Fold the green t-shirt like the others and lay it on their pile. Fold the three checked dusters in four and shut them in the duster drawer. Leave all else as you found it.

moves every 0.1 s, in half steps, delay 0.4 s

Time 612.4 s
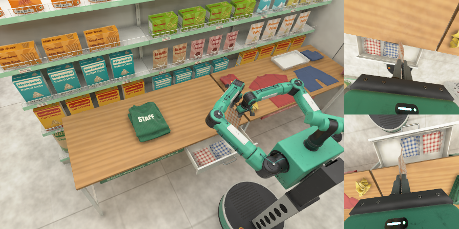C550 R639815510496600507410499456003e728760537 L628814534502600494590501544005e576758459

hold
hold
hold
hold
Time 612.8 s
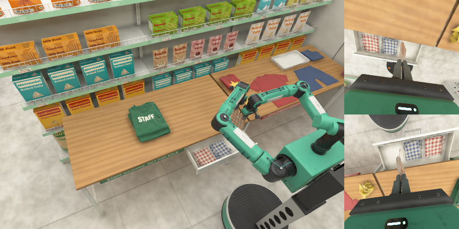C550 R644815507496600506410499456003e733760533 L633814530502600493590501544005e581758455

hold
hold
hold
hold
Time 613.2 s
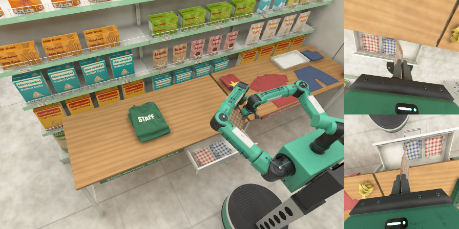C550 R644815506496600507410499456003e733759533 L633814530502600494590501544005e581758455

hold
hold
hold
hold
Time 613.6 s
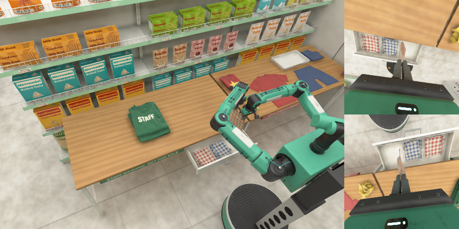C550 R643815507496600506410499456003e733759533 L632814530502600493590501544005e581758455

hold
hold
hold
hold
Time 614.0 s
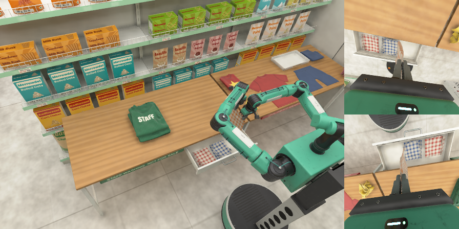C550 R643815507496600506410499456003e733759533 L632814530502600493590501544005e581758455

hold
hold
R506502491 L506500491
R511506482 L509502482
